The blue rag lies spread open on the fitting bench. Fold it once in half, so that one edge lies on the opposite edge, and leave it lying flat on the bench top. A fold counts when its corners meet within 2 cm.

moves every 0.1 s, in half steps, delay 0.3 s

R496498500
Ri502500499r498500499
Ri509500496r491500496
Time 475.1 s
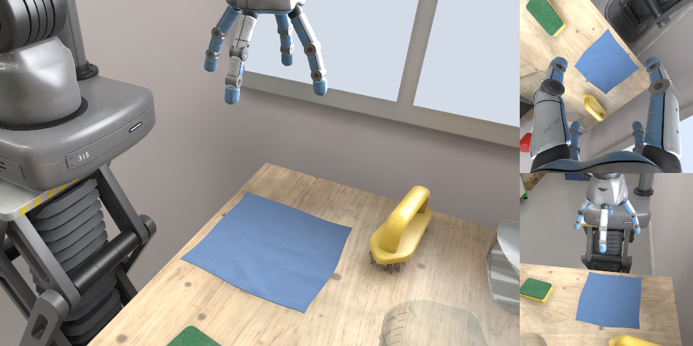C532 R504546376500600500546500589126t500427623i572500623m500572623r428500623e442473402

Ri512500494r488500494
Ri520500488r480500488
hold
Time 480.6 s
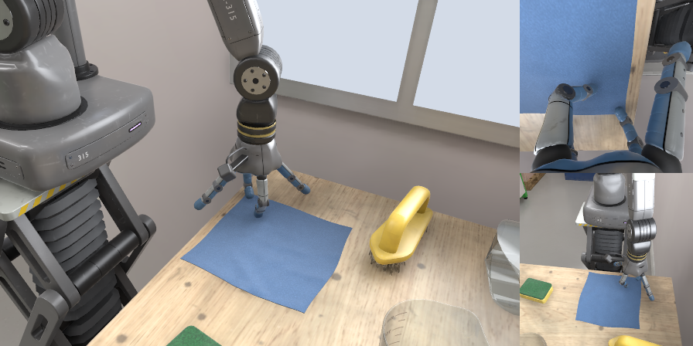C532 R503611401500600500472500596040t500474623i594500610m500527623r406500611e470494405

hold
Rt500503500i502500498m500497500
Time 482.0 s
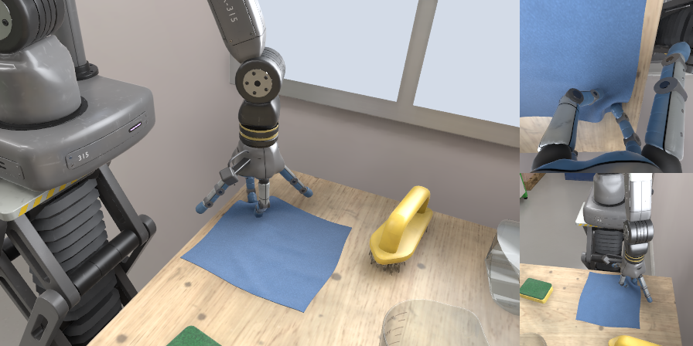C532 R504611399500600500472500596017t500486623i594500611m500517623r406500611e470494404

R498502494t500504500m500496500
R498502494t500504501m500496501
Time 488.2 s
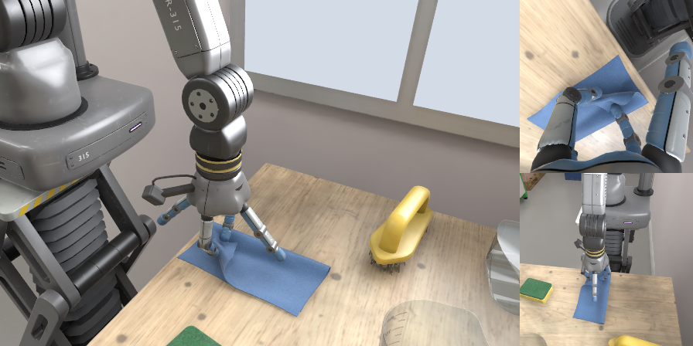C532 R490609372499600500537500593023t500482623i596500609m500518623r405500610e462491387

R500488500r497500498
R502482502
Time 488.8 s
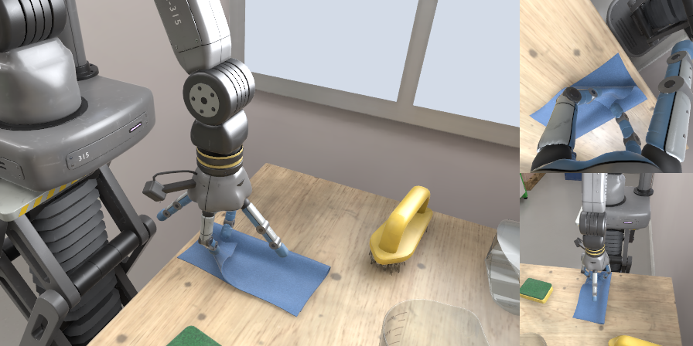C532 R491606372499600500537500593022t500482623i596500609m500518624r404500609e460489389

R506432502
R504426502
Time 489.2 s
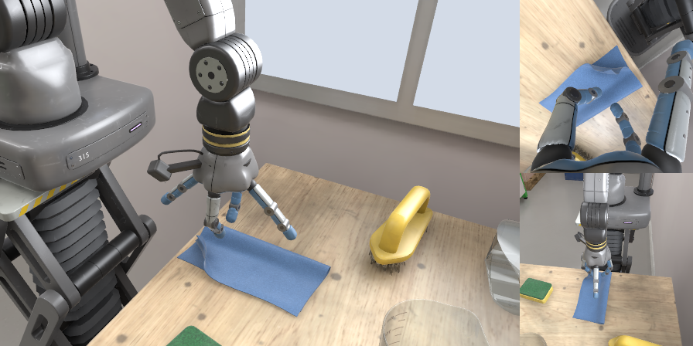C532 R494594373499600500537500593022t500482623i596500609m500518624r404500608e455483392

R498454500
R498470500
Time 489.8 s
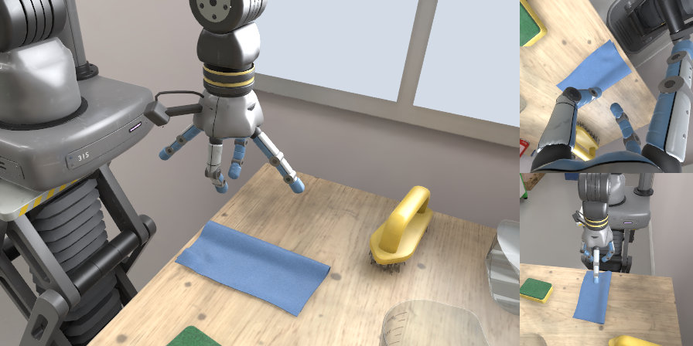C532 R494580373499600500537500593022t500482623i596500609m500518624r404500608e448477396

hold
hold
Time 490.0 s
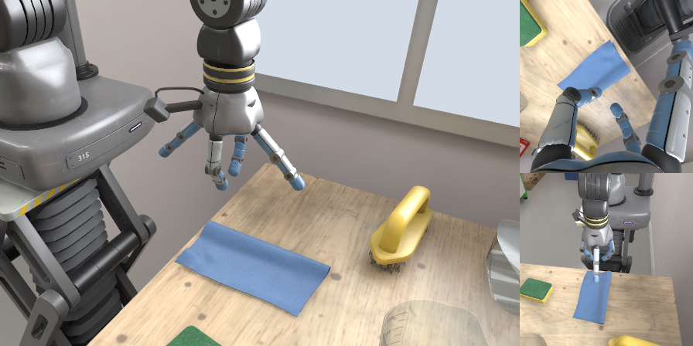C532 R494580373499600500537500593022t500482623i596500609m500518624r404500608e448477396

hold
hold
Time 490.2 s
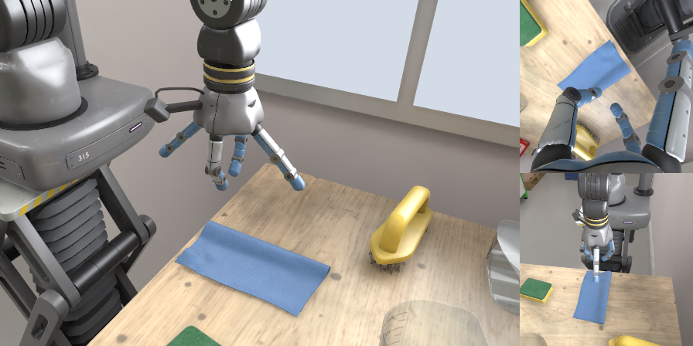C532 R494580373499600500537500593022t500482623i596500609m500518624r404500608e448477396

hold
hold
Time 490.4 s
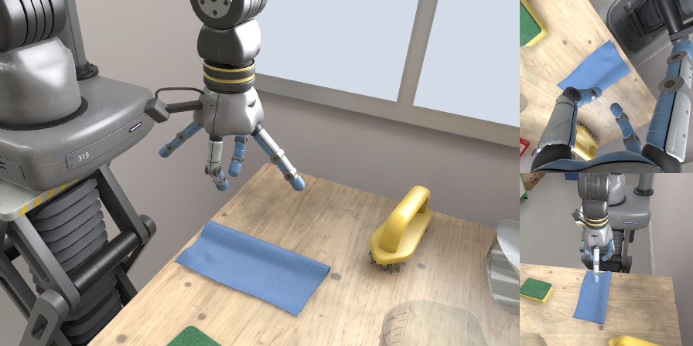C532 R494580373499600500537500593022t500482623i596500609m500518624r404500608e448477396

hold
hold
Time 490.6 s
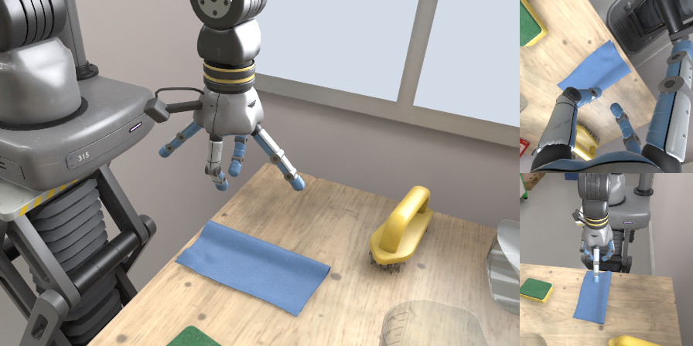C532 R494580373499600500537500593022t500482623i596500609m500518624r404500608e448477396

done
